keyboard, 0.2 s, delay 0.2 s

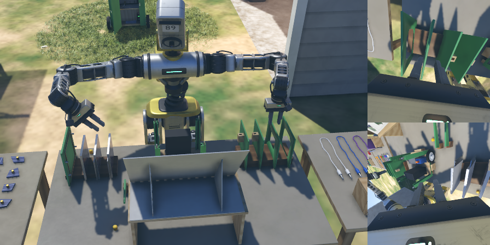R -355 1004 1296, 63 77 11, -75 64 -14, 24. L 421 1106 1460, 0 100 0, -100 0 -8, 30. Base. Camera 1334, 0 61 80, 100 0 0

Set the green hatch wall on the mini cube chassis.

L> d1 w1
